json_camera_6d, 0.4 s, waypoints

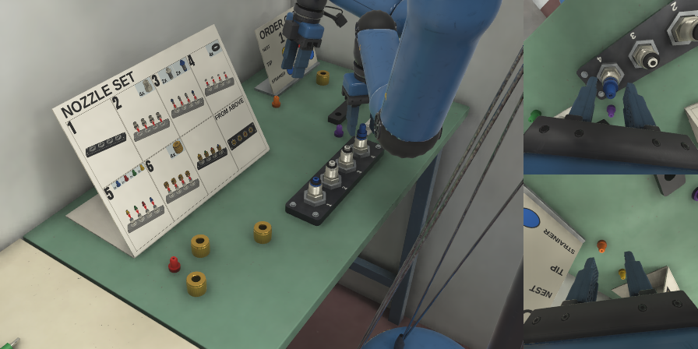R 75 -254 1467, -22 83 50, 48 54 -69, 40. L 217 -102 1313, -1 79 62, -98 11 -15, 40. Base. Camera 812, 1 -79 -62
{"right": {"position": [0.075, -0.254, 1.467], "rotation": [0.850, -0.085, 0.520, 0.477, 0.544, -0.690], "gripper": 0.040}, "left": {"position": [0.217, -0.102, 1.313], "rotation": [0.184, 0.610, -0.771, -0.983, 0.107, -0.150], "gripper": 0.040}, "base": [0.000, 0.000, 0.000]}

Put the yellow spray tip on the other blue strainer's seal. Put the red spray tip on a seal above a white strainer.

{"right": {"position": [0.060, -0.242, 1.464], "rotation": [0.869, -0.061, 0.491, 0.438, 0.556, -0.706], "gripper": 0.040}, "left": {"position": [0.217, -0.117, 1.302], "rotation": [0.184, 0.610, -0.771, -0.983, 0.107, -0.151], "gripper": 0.040}, "base": [0.000, 0.000, 0.000]}
